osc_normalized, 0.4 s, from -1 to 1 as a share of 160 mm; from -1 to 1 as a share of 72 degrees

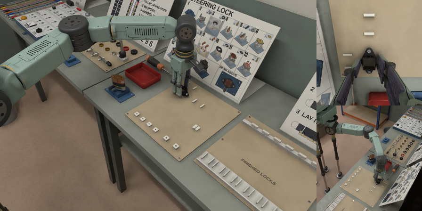R 821 -209 31, 1 0 -100, -99 12 -1, 42. Base. Camera 154 -678 682, 55 49 -68, 66 -75 0

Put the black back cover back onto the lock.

[0.000, 0.000, 0.000, 0.000, 0.000, 0.000, 0.64, 0.000, 0.000, 0.000]
